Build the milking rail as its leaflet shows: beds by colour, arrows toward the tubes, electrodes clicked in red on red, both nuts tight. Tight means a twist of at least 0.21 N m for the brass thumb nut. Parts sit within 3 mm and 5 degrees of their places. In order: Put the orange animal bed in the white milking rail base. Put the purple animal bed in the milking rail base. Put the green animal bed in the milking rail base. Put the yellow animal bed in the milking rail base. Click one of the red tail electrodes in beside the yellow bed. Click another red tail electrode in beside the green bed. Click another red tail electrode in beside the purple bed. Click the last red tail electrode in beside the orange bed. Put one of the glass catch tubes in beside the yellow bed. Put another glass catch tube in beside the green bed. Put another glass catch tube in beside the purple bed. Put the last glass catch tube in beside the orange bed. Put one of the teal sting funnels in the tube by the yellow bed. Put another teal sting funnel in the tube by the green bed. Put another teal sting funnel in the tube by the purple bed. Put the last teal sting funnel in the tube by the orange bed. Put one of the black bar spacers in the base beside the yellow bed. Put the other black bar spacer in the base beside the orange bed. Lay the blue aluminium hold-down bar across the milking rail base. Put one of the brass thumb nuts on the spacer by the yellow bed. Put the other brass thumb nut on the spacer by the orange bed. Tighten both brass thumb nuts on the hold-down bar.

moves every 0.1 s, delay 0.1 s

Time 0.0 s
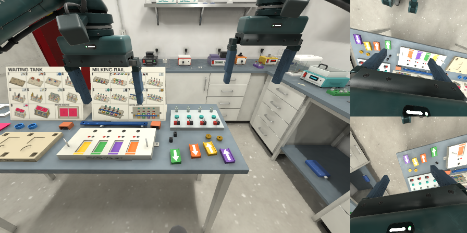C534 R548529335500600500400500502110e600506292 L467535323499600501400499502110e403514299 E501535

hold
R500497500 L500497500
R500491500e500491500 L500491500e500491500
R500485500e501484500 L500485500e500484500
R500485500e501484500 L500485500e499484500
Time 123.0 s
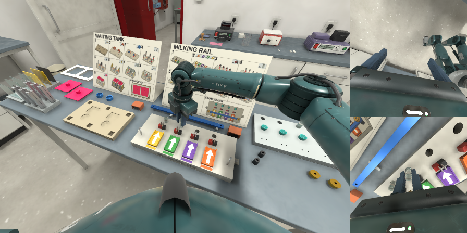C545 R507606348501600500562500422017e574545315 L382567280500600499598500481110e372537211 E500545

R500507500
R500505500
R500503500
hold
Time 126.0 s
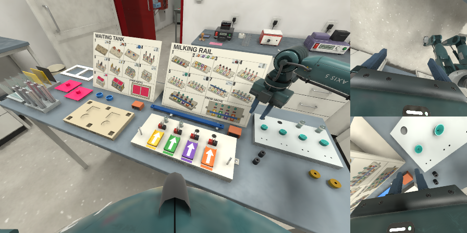C545 R584594349500600500562500422033e621539285 L382567280500600499598500481110e372537211 E500545

R554502499
R554502501
R552503502
R553502502
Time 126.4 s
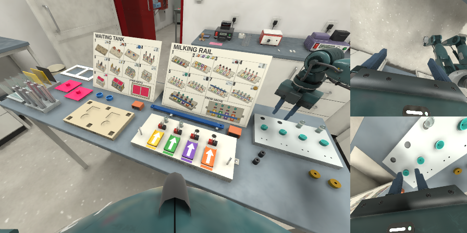C545 R607595349500600500562500422033e626539277 L382567280500600499598500481110e371537211 E500545

R555501501
R551503500
R541508500
R526513501
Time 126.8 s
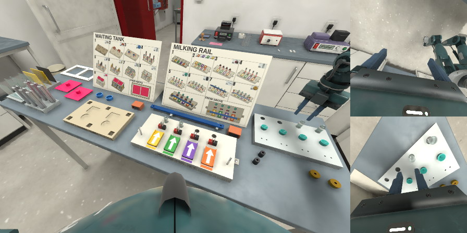C545 R629596349500600500562500422033e627539275 L382567280500600499598500481110e371537211 E500545

R511518501
R502516501
hold
hold
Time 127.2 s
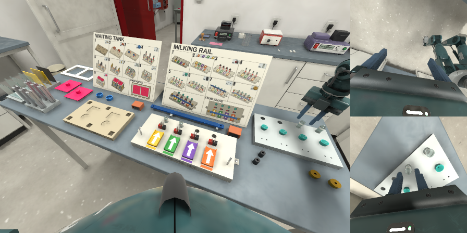C545 R634602349500600500562500422033e627541275 L382567280500600499598500481110e371537211 E500545

R500500500
hold
hold
R500506500
R499512500
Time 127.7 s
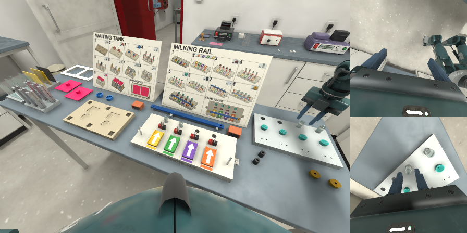C545 R634603350500600500562500422033e627541275 L382567280500600499598500481110e371537211 E500545

R499515501e499500501
R500513501
R501507501
R500503500
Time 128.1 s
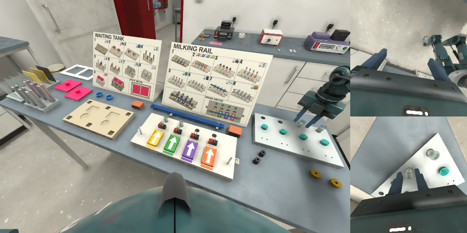C545 R634608350500600500562500422033e627541276 L382567280500600499598500481110e371537211 E500545

hold
R500500500500500500481
hold
hold
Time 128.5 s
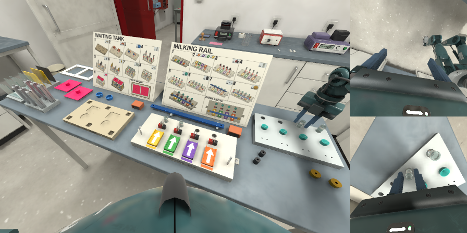C545 R634608350500600500562500422024e627541276 L382567280500600499598500481110e371537211 E500545

hold
R500500500500500500494
hold
R500499500
R499493500
R499486500
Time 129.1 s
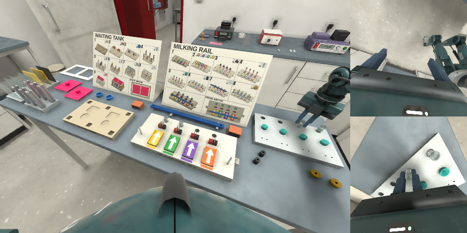C545 R634608350500600500562500422017e627541276 L382567280500600499598500481110e371537211 E500545

R499483500
R499484500
R499490500
hold
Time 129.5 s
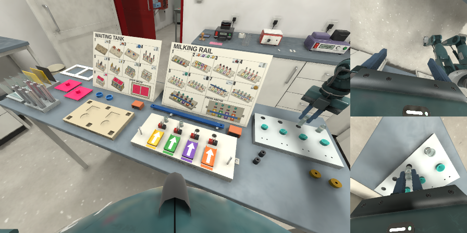C545 R634601350500600500562500422017e627540276 L382567280500600499598500481110e371537211 E500545

hold
R499492500
R495484500
R480483498
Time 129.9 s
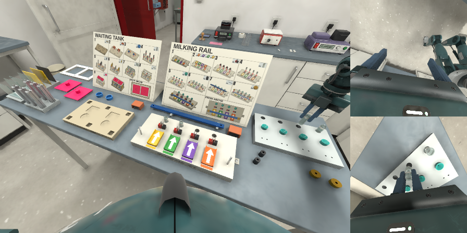C545 R633598350500600500562500422017e627539275 L382567280500600499598500481110e371537211 E500545

R463488495
R454493496
R451497497
R448499496
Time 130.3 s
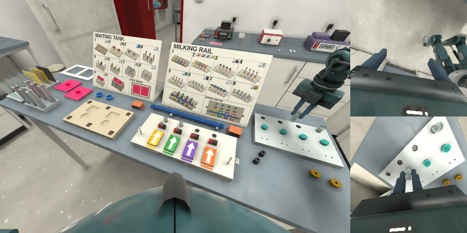C545 R617594348501600500562500422017e628538274 L382567280500600499598500481110e371537211 E500545

R447499495
R446499496
R447500498
R448500499
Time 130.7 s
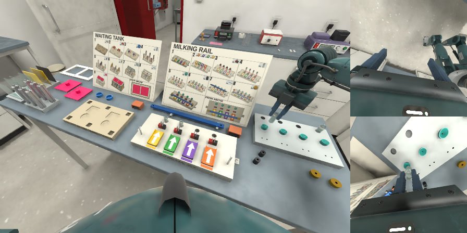C545 R594593347501600500562500422017e626538277 L382567280500600499598500481110e371537211 E500545

R449499498e487498520
R449498497
R448497497
R448497496
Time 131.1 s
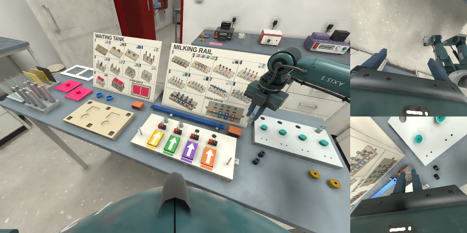C545 R572594346501600500562500422017e620539286 L382567280500600499598500481110e371537211 E500545

R447496496
R447496496
R447496497
R448496498
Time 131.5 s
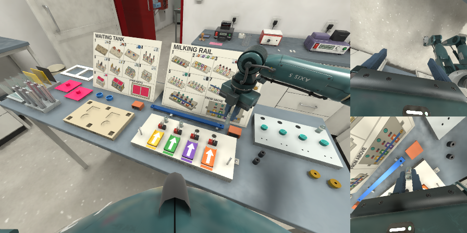C545 R549592344501600500562500422017e610539297 L382567280500600499598500481110e371537211 E500545

R449498497e466496524
R452502496
R459507497
R474516498
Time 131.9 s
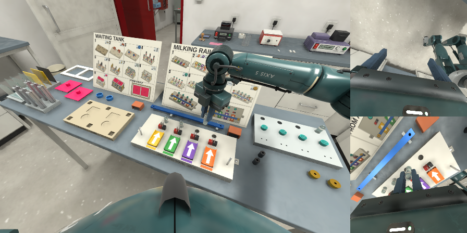C545 R528592343501600500562500422017e596538307 L382568280500600499598500481110e372537211 E500545

R488522499
R497519499
R500513499
R500506500
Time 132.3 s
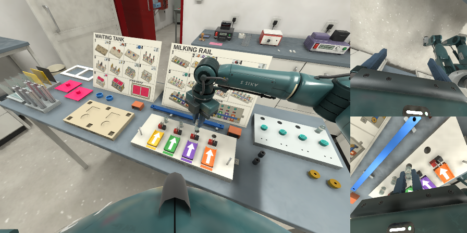C545 R523600342500600500562500422017e591542310 L382567280500600499598500481110e371537211 E500545

R500502500
hold
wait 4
R501500500
R502501500
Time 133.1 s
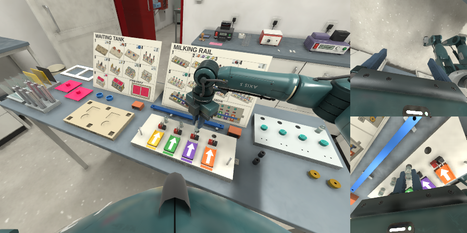C545 R523601342500600500562500422017e591543310 L382568280500600499598500481110e372537211 E500545

R502501500
hold
R500502500
R500505501
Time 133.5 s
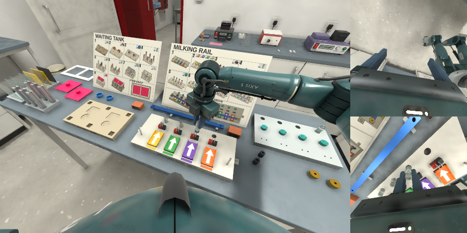C545 R523601342500600500562500422017e591543309 L382568280500600499598500481110e372537211 E500545

R500506501
R500505501
R500506500
R501509500
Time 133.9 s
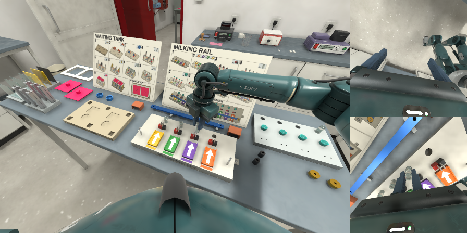C545 R523604342500600500562500422017e591544309 L382568280500600499598500481110e372537211 E500545

R501510500
R500509500
R500507500
R501505500
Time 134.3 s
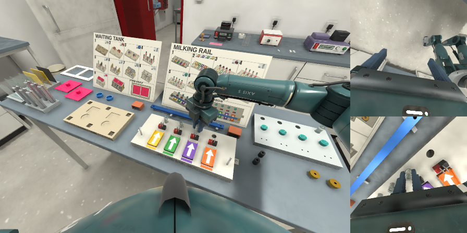C545 R524608342500600500562500422017e591546309 L382568280500600499598500481110e372537211 E500545

hold
hold
hold
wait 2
R500500500500500500514
